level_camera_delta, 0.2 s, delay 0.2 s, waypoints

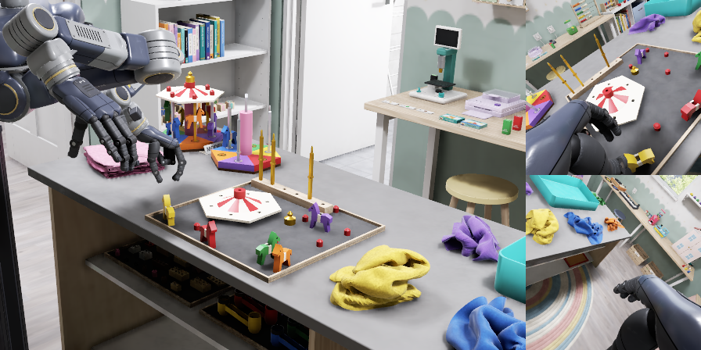R -264 432 1226, 1 100 0, 93 -1 -37, 96, tips 15 -12 123, 21 106 124, 4 106 125, -13 107 122, -28 104 102. L -228 693 1819, 11 97 -24, -91 1 -41, 28, tips 15 -25 125, 24 -68 125, 7 -68 126, -10 -40 66, -21 -39 59. Base. Camera 816, 1 35 94, 100 -2 0

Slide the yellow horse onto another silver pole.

R500499501500500500500 L498521493500504500500t500500500i500500500m500500500r500500499l500500500 B500500500
